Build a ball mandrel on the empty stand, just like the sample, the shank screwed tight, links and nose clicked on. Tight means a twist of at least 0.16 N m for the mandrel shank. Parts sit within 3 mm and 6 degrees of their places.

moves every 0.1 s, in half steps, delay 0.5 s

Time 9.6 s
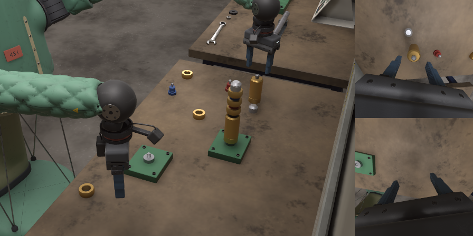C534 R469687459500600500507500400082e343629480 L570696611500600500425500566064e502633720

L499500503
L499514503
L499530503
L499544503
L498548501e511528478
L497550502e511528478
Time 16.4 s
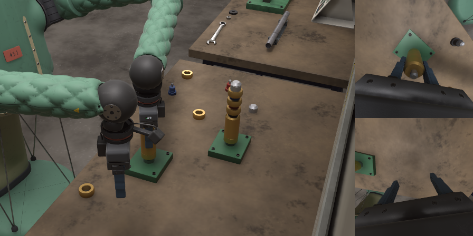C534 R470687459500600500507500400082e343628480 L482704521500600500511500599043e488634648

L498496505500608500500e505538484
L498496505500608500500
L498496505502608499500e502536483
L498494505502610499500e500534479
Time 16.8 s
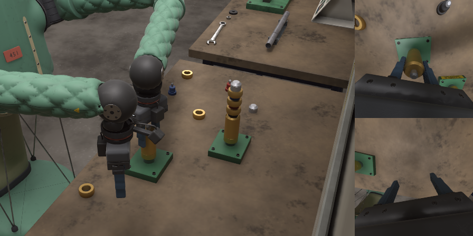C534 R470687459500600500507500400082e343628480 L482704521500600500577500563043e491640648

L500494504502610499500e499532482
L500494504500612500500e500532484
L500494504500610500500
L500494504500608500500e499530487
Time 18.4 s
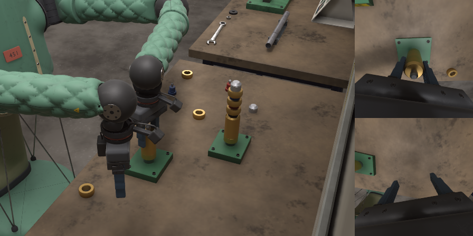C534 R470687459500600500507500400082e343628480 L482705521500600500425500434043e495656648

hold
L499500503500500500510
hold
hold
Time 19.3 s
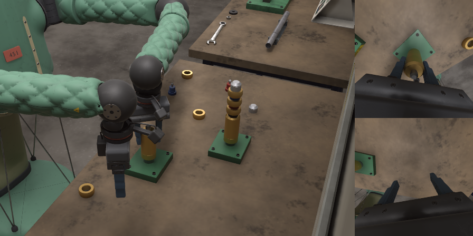C534 R470687459500600500507500400082e343628480 L482705521500600500403500477053e495658647

L497496504500384500500
L499494503500386500500e491494484
L499498503500384500500
L499496503499384498500e491490489
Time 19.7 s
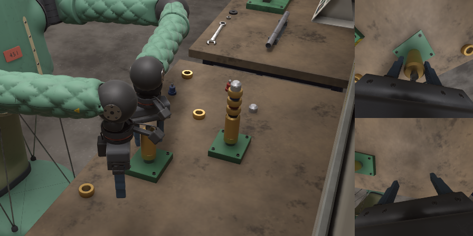C534 R470687459500600500507500400082e343628480 L482705521500600500414500449053e495657647

L499498503500386500500
L499494503500386500500e490490487
L499496503500384500500
L499496503499384498500e490490487
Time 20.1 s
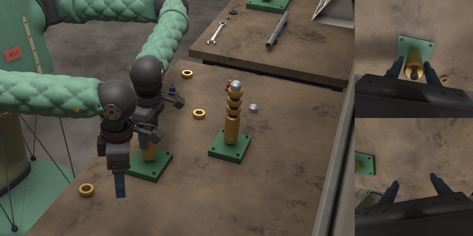C534 R470687459500600500507500400082e343628480 L482705521500600500480500402053e494654648

L497498504498382501500
L497494504498386501500e490490487
L500496504500386500500
L499496503500384500500e488486482
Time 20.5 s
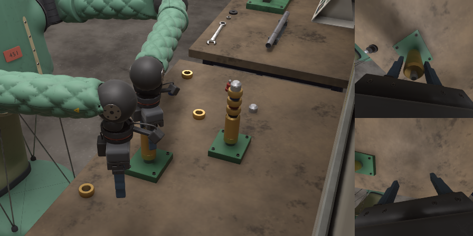C534 R470687459500600500507500400082e343628480 L482705521500600500557500418053e494650648

L499498503500384500500
L499496503500382500500e487484484
L499496503500382500500
L499494503500386500500e487488484
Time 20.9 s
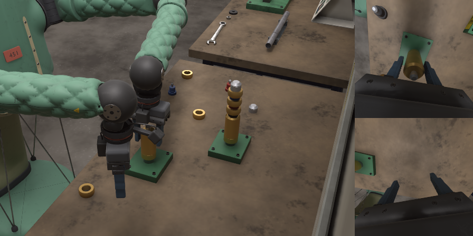C534 R470687459500600500507500400082e343629480 L482705521500600500599500486053e493646648

L499496503498386501500e487486484
L499496503497384499500
L499496503500388500460e484484484
L499496503500418500460
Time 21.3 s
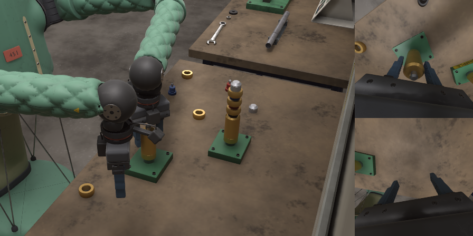C534 R470687459500600500507500400082e343628480 L482705521500600500577500563053e491640648

L499498503500454500460
L500496504500490500490
L500496504500520500490
L499496503500560500490e503530485
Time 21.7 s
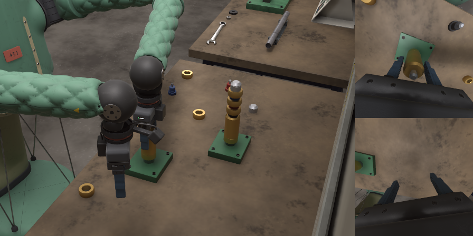C534 R470687459500600500507500400082e343628480 L482705521500600500508500600048e488634648

L499496503500596500500
L499496503500612500500e508544486
L500496504500616500500
L500496504500614500500e507542484
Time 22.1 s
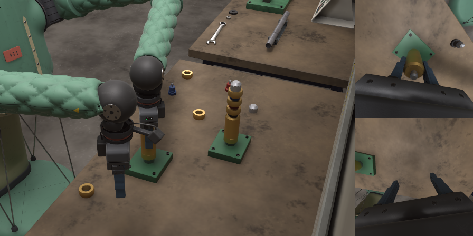C534 R470687459500600500507500400082e343628480 L482705521500600500494500600043e488633648

L500496504500614500500
L500496504500616500500e505538484
L500496504500616500500
L499496503500616500500e501536481
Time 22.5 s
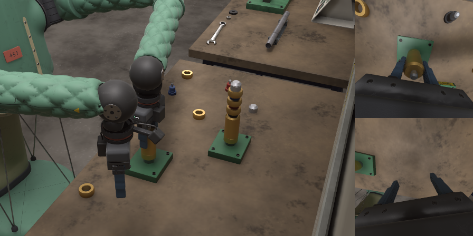C534 R470687459500600500507500400082e343628480 L482705521500600500563500578043e490639648

L500496504500616500500
L500496504500616500500e500532484
L500496504500614500500
L500496504500616500500e499528487
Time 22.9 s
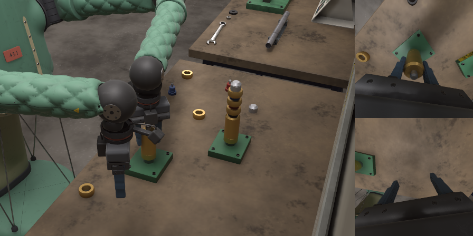C534 R470687459500600500507500400082e343628480 L482705521500600500600500507043e492645648

L500496504500616500500
L500496504500614500500e498526485
L500496504500616500500
L500496504500616500500e497526483
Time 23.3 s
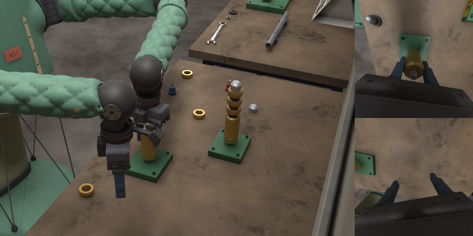C534 R470687459500600500507500400082e343628480 L482705521500600500574500432043e494649648

L500494504500614500500
L500494504500616500500e496526481
L500494504500616500500
L500494504500616500500e496520484
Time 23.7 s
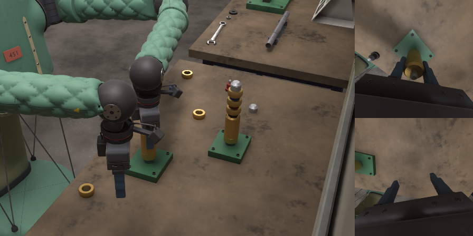C534 R470687459500600500507500400082e343628480 L482705521500600500499500400043e494653648

L500494504500608500500
L500494504500572500500
hold
L500494504500504500500
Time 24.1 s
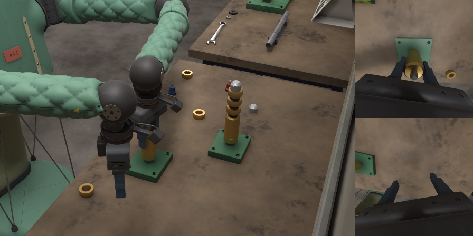C534 R470687459500600500507500400082e343628480 L482705521500600500427500432043e495657648

hold
hold
L500494504500500500510
hold
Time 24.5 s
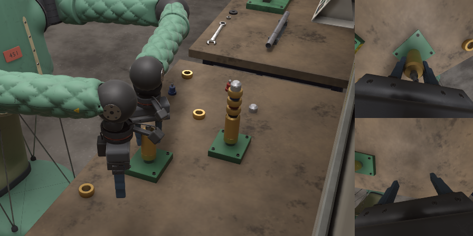C534 R470687459500600500507500400082e343628480 L482705521500600500403500477043e495658648

hold
L499494503500498500500
L497498502500492500500
L497498502500454500500e492502482
L498498501500412500500
L499496503500388500500e492494486
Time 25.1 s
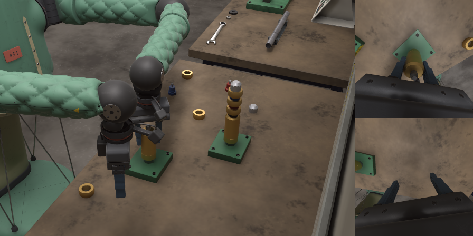C534 R470687459500600500507500400082e343628480 L482705521500600500403500478053e495658648

L499496503500384500500
L499494503500384500500e491494484
L499498503500386500500
L499496503499384498500e491490489
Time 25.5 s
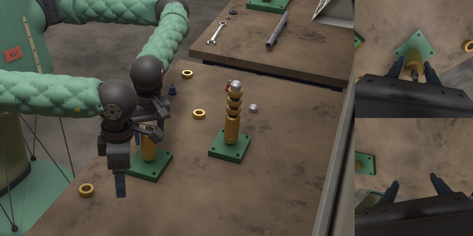C534 R470687459500600500507500400082e343629480 L482705521500600500409500458053e495657647

L499498503500386500500
L497496504500386500500e491492489
L497496504500384500500
L499494503500384500500e489488485
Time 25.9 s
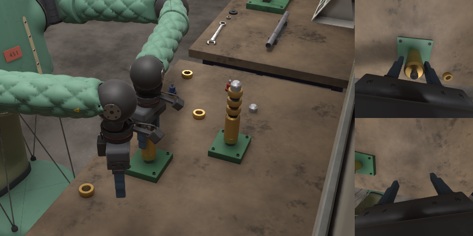C534 R470687459500600500507500400082e343629480 L482705521500600500470500405053e494654648

L499498503500386500500
L499496503500384500500e489490485
L499496503500384500500
L499496503500382500500e489488488
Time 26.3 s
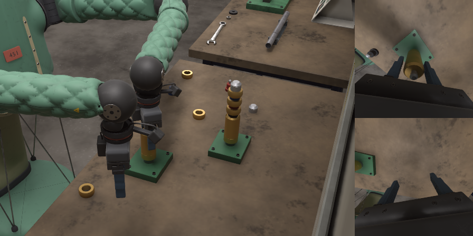C534 R470687459500600500507500400082e343628480 L482705521500600500549500413053e494650648

L499498503500386500500
L499496503499382498500e488486486
L499496503499384498500
L500496504498384501500e489488485
